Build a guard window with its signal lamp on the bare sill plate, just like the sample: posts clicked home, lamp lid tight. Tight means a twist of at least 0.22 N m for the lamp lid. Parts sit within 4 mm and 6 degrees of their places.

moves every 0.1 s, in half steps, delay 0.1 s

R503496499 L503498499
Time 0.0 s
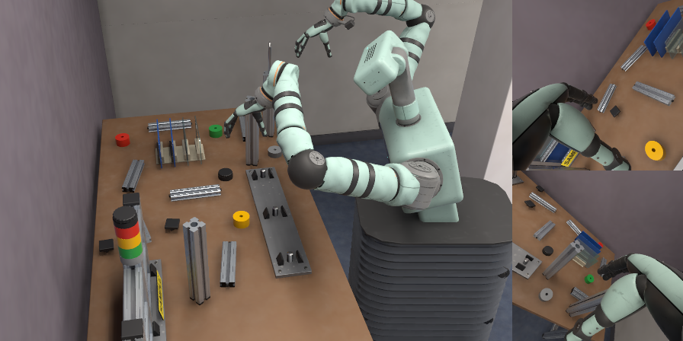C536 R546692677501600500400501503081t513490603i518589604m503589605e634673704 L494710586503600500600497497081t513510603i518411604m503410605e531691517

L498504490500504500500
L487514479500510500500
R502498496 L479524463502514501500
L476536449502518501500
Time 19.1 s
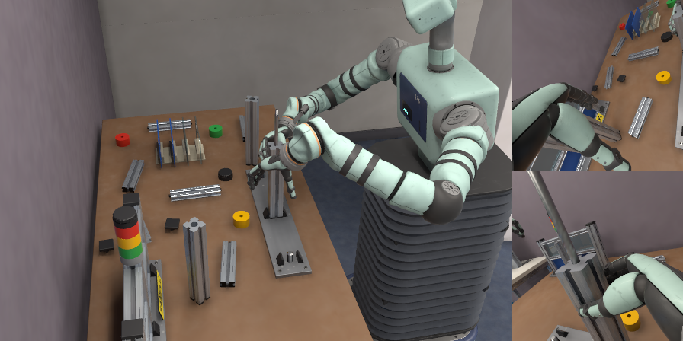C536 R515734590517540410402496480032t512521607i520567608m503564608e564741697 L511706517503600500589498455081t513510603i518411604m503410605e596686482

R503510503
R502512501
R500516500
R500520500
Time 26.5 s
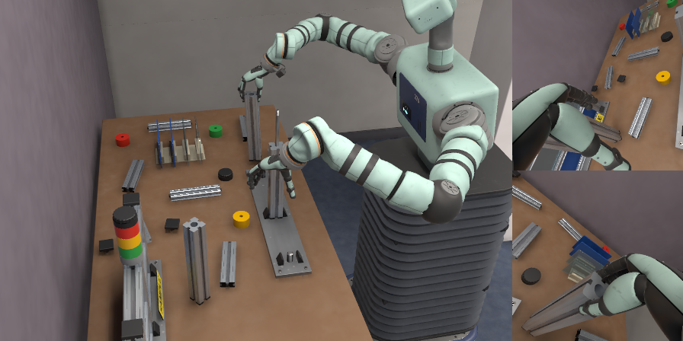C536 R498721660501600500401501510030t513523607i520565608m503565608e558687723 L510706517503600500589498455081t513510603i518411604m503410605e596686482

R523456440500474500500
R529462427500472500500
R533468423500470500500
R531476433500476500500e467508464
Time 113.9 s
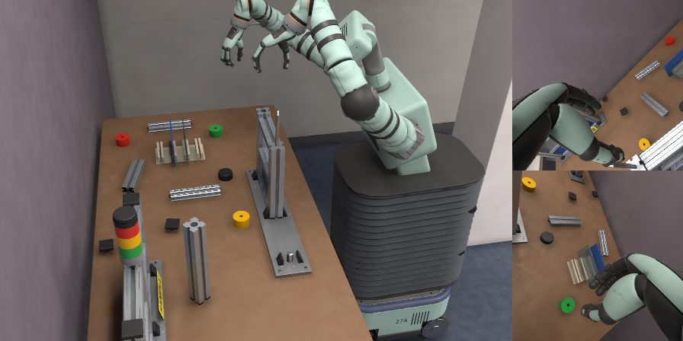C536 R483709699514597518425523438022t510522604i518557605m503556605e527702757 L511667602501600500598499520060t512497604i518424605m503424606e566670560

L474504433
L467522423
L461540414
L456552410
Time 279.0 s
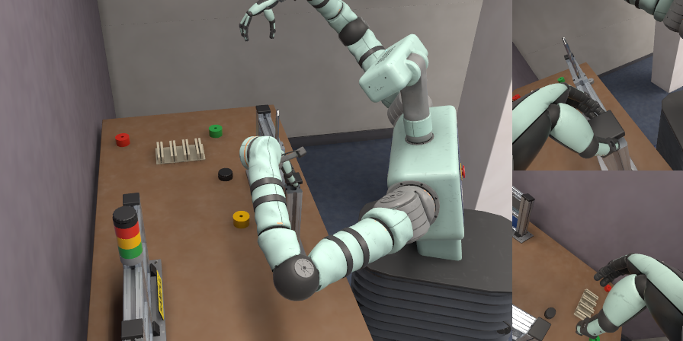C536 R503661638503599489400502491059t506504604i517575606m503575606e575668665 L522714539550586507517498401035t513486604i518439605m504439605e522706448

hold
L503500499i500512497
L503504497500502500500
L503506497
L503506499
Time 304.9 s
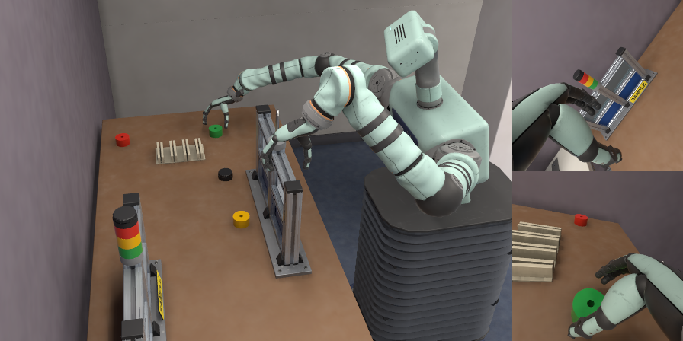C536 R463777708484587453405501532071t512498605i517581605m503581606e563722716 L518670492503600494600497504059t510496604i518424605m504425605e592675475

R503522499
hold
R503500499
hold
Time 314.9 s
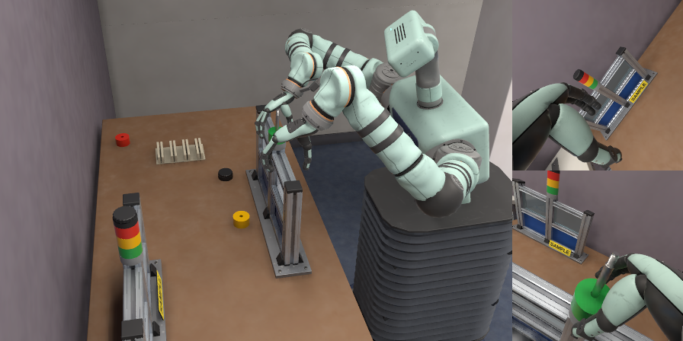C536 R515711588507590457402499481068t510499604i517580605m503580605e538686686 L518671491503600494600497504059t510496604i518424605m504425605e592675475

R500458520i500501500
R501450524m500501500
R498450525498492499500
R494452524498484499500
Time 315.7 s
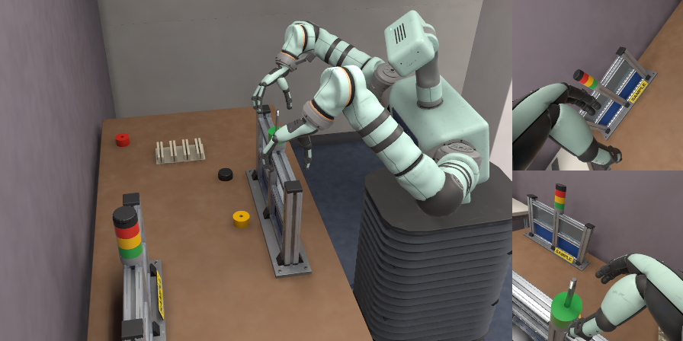C536 R513694596513589457405499469071t512497604i518581605m503581605e542682692 L518671491503600494600497504059t510496604i518424605m504425605e592675475

hold
hold
hold
B500499500
B501494505
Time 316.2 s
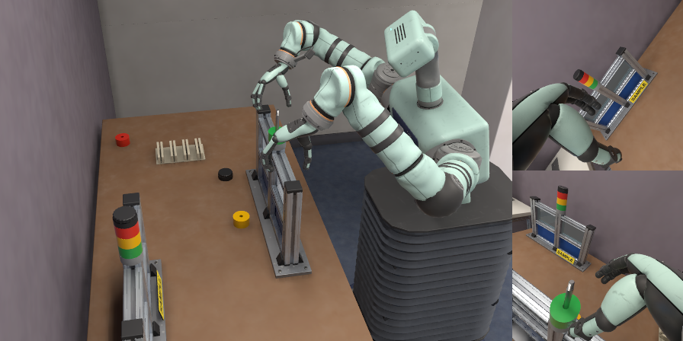C536 R513694596513589457405499469071t512497604i518581605m503581605e542682692 L518671491503600494600497504059t510496604i518424605m504425605e592675475

B502485513
R502498505497498501500 B504474521
R500498511 B506463528
B507454536
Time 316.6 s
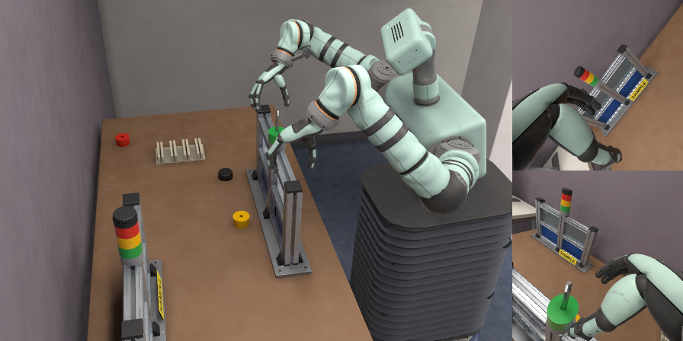C536 R510693598516589457408498462071t513497604i518581605m503581605e533683697 L521671494503600494599497510059t510496604i518424605m504425605e596675483

B509447542
B510441546
B511438549
B511437551
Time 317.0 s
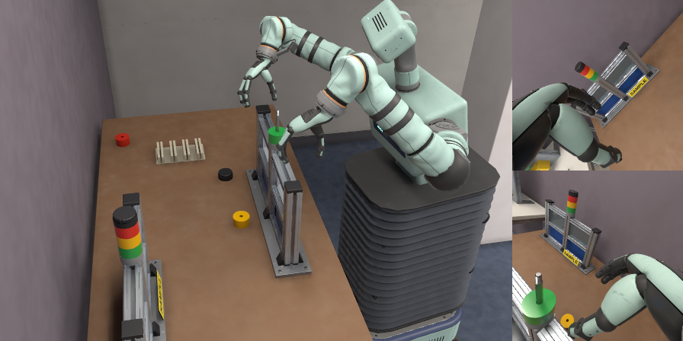C536 R501694605522589460414498449071t513497604i518581605m503581605e511683705 L527670503504600495597497524059t510496604i518424605m504425605e603675502

B511436551
B511439549
B510443545
B509449540
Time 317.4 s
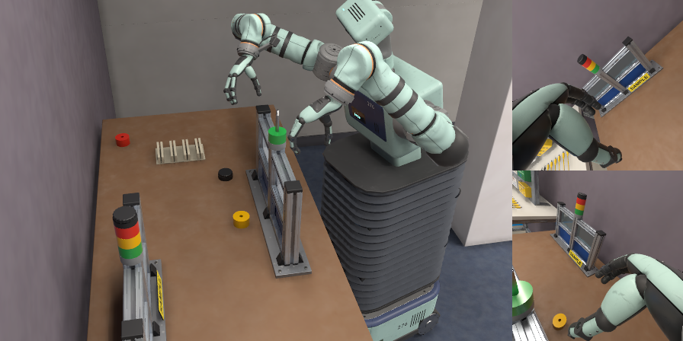C536 R491694610528589463422498437071t513497604i518581605m503581605e486683710 L532670513505600495592497538059t510496604i518424605m504425605e608675523

B507457534
B505467527
R509496495502500501500 B504477519
B502487510
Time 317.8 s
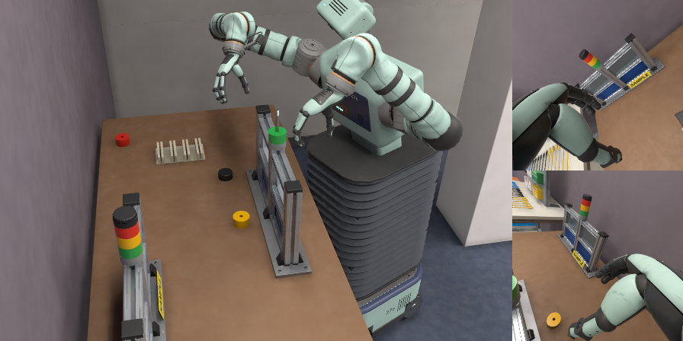C536 R486694612531589466428499431071t513497604i518581605m503581605e472682710 L534670519506600495589497546059t510496604i518424605m504425605e609675535

hold
hold
hold
hold
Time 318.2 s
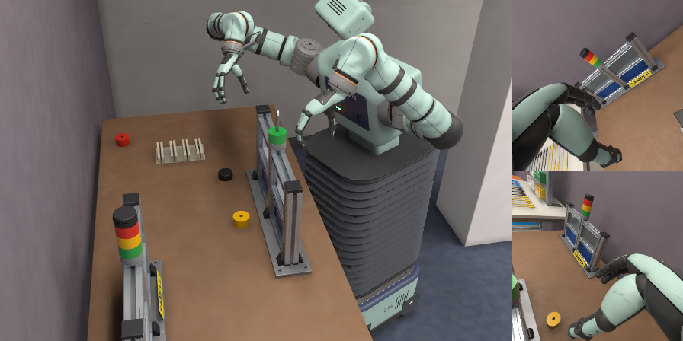C536 R486694611531589467428499430071t513497604i518581605m503581605e471682711 L535671519505600496588497547059t510496604i518424605m504425605e609675536

hold
R500516489
R503536473
R505554458
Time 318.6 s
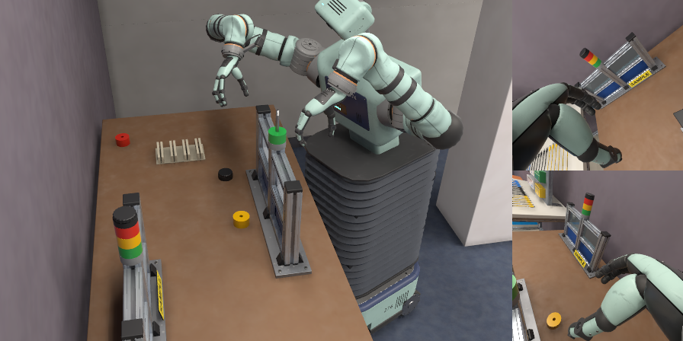C536 R486698608531589467428499430071t513497604i518581605m503581605e470684708 L535670519505600496588497547059t510496604i518424605m504425605e609675536

R506570450500498500500
R504588450498490499500
R503600451498482499500
R503606451498474499500
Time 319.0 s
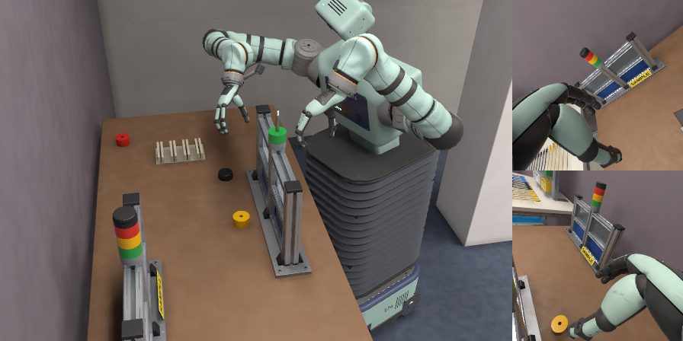C536 R487717597534589469434500425071t513497604i518581605m503581605e468696699 L535671519505600496588497547059t510496604i518424605m504425605e609675536

R504612454497468497500
R505616458497468497500
R507616464497468497500
R508614471497468497500
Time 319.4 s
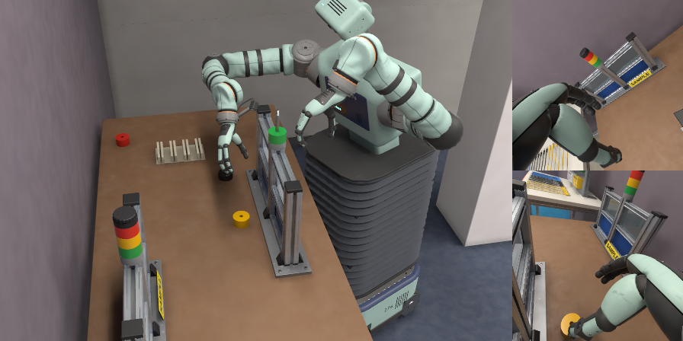C536 R488743587543588478454501411071t513497604i518581605m503581605e468715691 L535671519505600496588497547059t510496604i518424605m504425605e609675536

R506608476497470497500
R504594484498482499500
R504580491
R503562497
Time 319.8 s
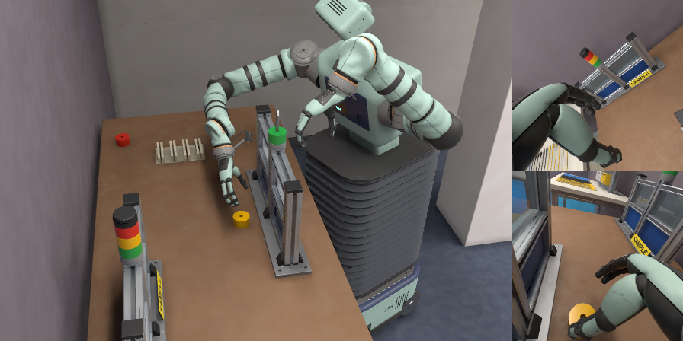C536 R489765583547587484468500405071t513497604i518581605m503581605e472730687 L535671519505600496588497547059t510496604i518424605m504425605e609675536

R502542501
R499518502
hold
R501498503
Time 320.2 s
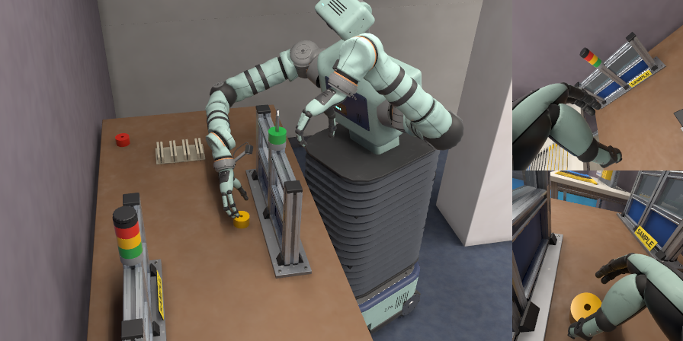C536 R489771583547587484467500405071t513497604i518581605m503581605e473733686 L535671519505600496588497547059t510496604i518424605m504425605e609675536

hold
R502498501
R500510500
R501526498
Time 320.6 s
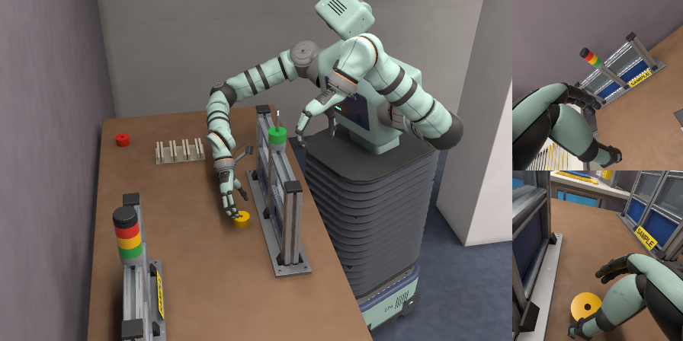C536 R490772583547587484467500405071t513497604i518581605m503581605e474734686 L535671519505600496588497547059t510496604i518424605m504425605e609675536

R503534499
R502534501
R502528501498500499500
R502522501
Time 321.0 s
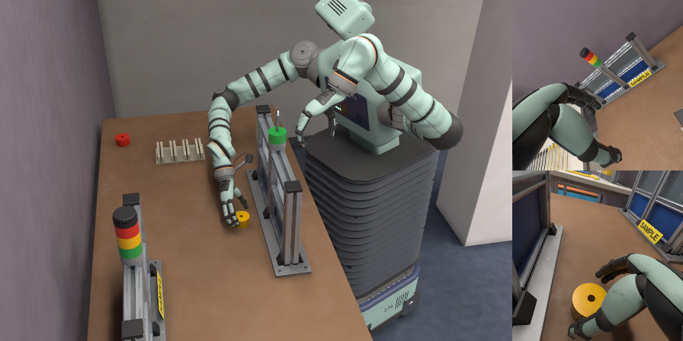C536 R490780582547586484468500405071t513497604i518581605m503581605e476738686 L535671519505600496588497547059t510496604i518424605m504425605e609675536

R501512503
hold
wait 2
Rt500507500i500494500m500495500
R502496501500502500500t500513500i500488500m500489500
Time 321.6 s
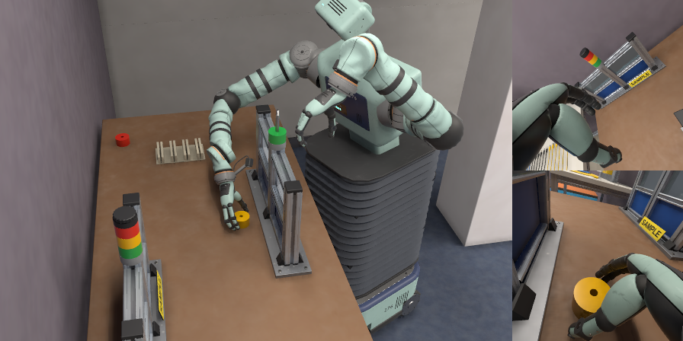C536 R490782582547586483467500405071t513497604i518581605m503581605e476740686 L535671519505600496588497547059t510496604i518424605m504425605e609675536

Rt500513500i500487500m500488500
Rt500513500i500488500m500488500
Rt500512500i500489500m500488500
Rt500503500i500498500m500500499
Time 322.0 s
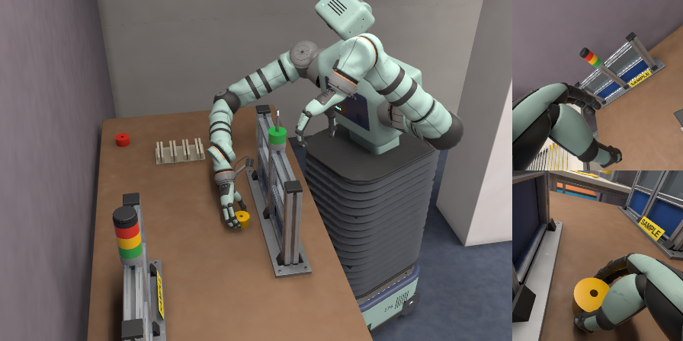C536 R490782582547586483467500406045t513510604i517568605m503568606e476740686 L535671519505600496588497547059t510496604i518424605m504425605e609675536

Rt501509499i500495499m500500499
Rt501516498i500492499m500499499
R501492503t501516498i500490499m500497500
R501474503t501517497i500488498m500494499
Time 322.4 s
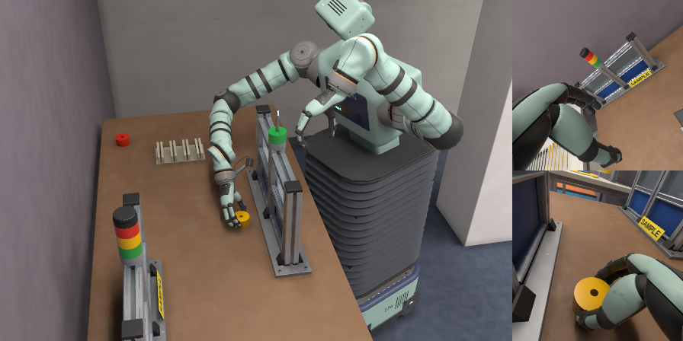C536 R490781582547586483467500406043t512512604i518568605m503568605e476739686 L535671519505600496588497547059t510496604i518424605m504425605e609675536

R502452501i499487498m500493499
R503430499503500499500
R502412496
R500392496500500500500
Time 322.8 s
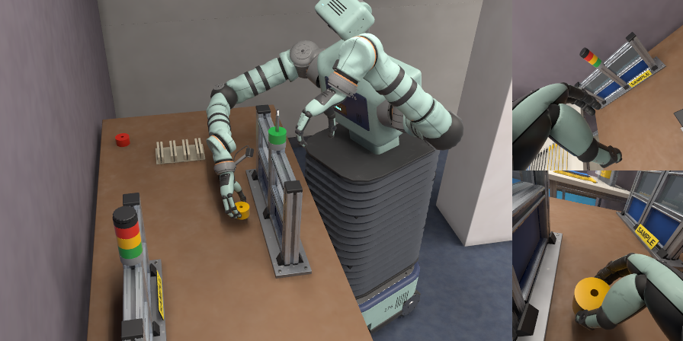C536 R490767581548586484467501406043t512512604i517567605m503567605e473732685 L535671519505600496588497547059t510496604i518424605m504425605e609675536

R500374496
R506366492
R510364487
R515364489
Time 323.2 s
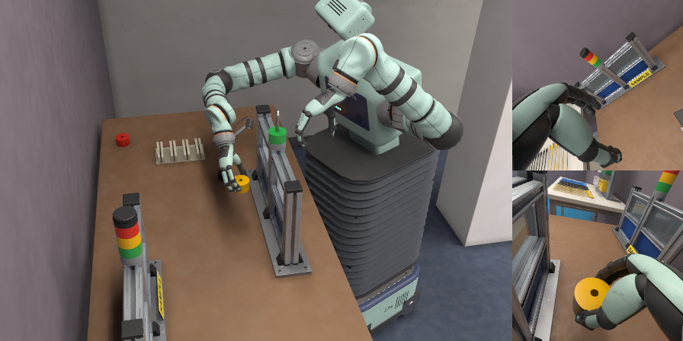C536 R491739579547587484466501406043t512512604i517567605m503567605e470715681 L535671519505600496588497547059t510496604i518424605m504425605e609675536

R519366495
R522368499500498500500
R528370501
R538374507
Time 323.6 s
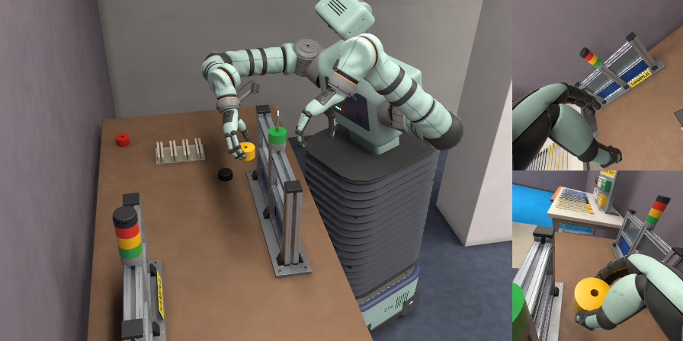C536 R496710577547587484467501406043t512512604i517567605m503567605e471697676 L535671519505600496588497547059t510496604i518424605m504425605e609675536

R548376516
R554392527
R559412536
R558438538
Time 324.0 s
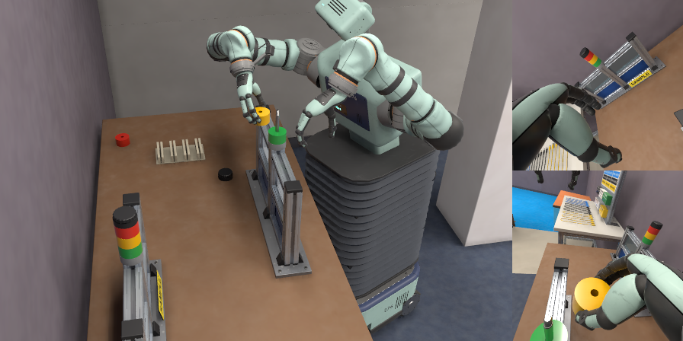C536 R507687583547587484467501406043t512512604i517567605m503567605e474682677 L535671519505600496588497547059t510496604i518424605m504425605e609675536

R550462536
R534490527
R517508516
R506508507
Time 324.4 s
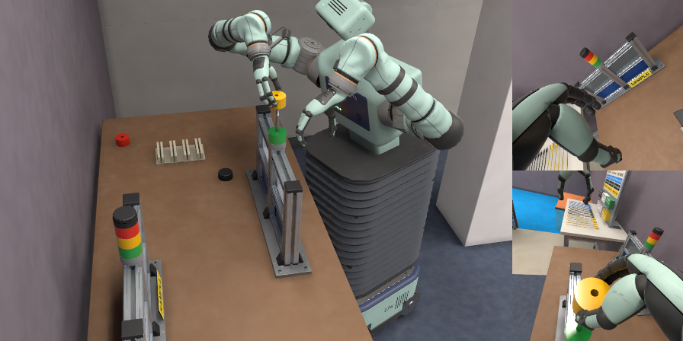C536 R515684588547587484467501406043t512512604i517567605m503567605e475678679 L535671519505600496588497547059t510496604i518424605m504425605e609675536

hold
hold
R503496503
hold
hold
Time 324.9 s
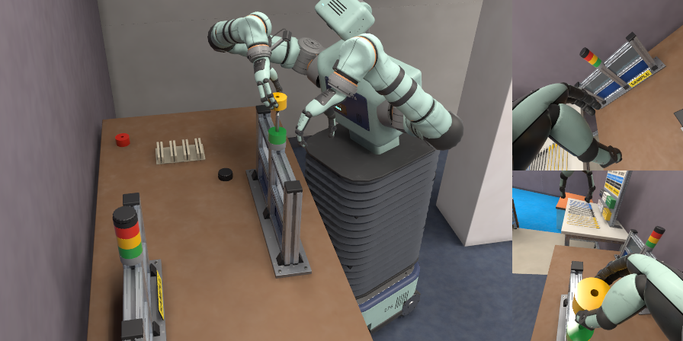C536 R515684588547587484467501406043t512512604i517567605m503567605e475678679 L535671519505600496588497547059t510496604i518424605m504425605e609675536

R500500504
R502504505
R504506506502500501500
R504506506
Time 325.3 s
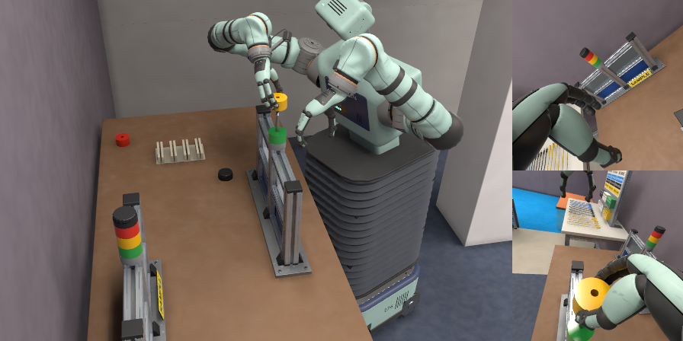C536 R515685588547587485467501406043t512512604i517567605m503567605e474679680 L535671519505600496588497547059t510496604i518424605m504425605e609675536

R503506503
R501506503
R500504504
R500504504
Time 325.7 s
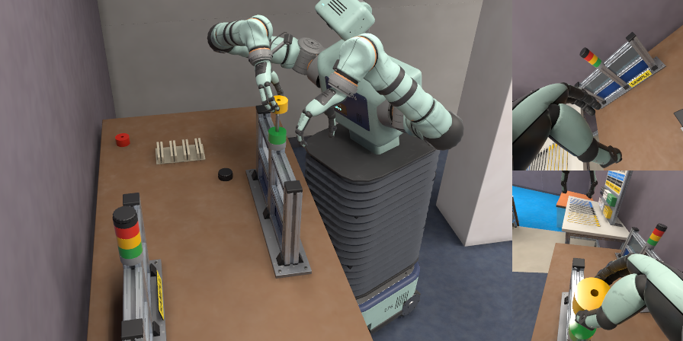C536 R516688588547587485467502406043t512512604i517567605m503567605e474680680 L535671519505600496588497547059t510496604i518424605m504425605e609675536

R501506503
R501506503
R501506503
R501504503
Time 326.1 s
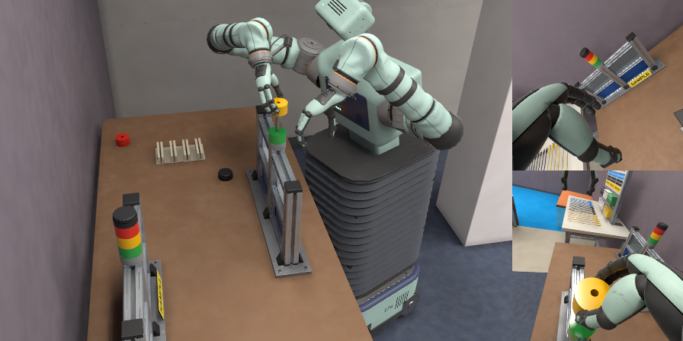C536 R516689588547587485467502406043t512512604i517567605m503567605e474681680 L535671519505600496588497547059t510496604i518424605m504425605e609675536

hold
R500498504
hold
hold
R501512503
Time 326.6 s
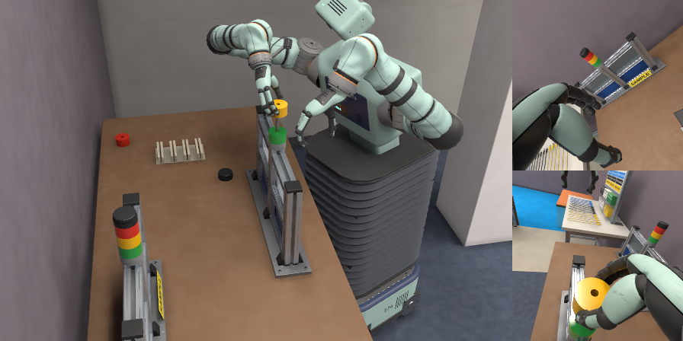C536 R516690589547587485467502406043t512512604i517567605m503567605e474681680 L535671519505600496588497547059t510496604i518424605m504425605e609675536

R501532503
R500546504
R501552503
R501544503
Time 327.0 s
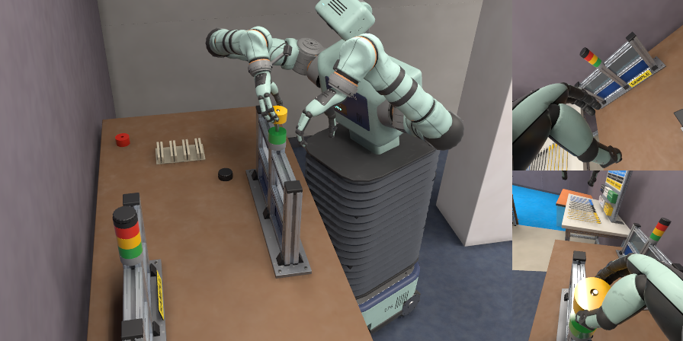C536 R516698588547587485467502406043t512512604i517567605m503567605e472686681 L535671518505600496588497547059t510496604i518424605m504425605e609675536

R503532503
R503518503
hold
hold
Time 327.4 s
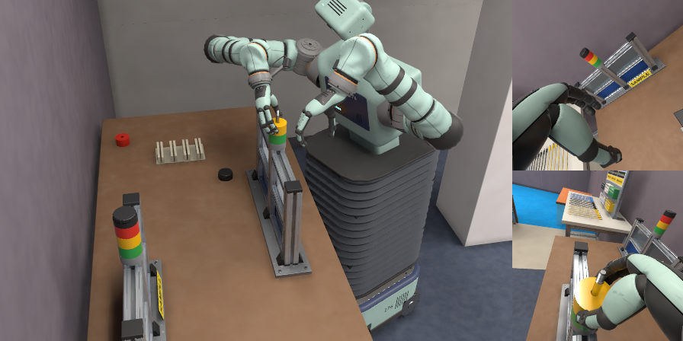C536 R516704588547587485467501406043t512512604i517567605m503567605e471689681 L535671519505600496588497547059t510496604i518424605m504425605e609675536

Rt498491500i500508500m500508500
Rt497488500i499509500m500509501
Rt497487500
Rt498489499i500508499m500508500
Rt499495500i501505500m500506499
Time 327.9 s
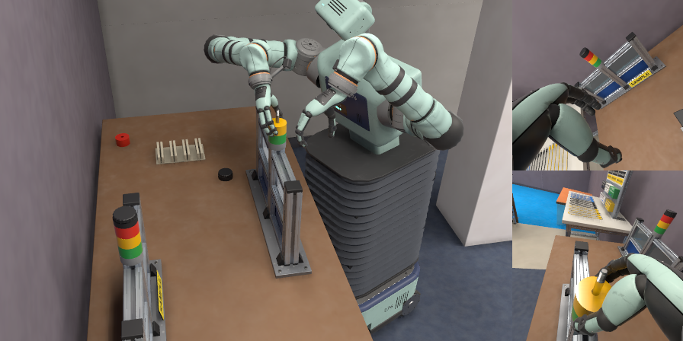C536 R516705588547587485467502406062t510501604i516575605m503576606e471689681 L535671519505600496588497547059t510496604i518424605m504425605e609675536

Rt500499500i501503500m500504499
Rm500501499
Rt500502500
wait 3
R491480507t503498500i500502500m500501500
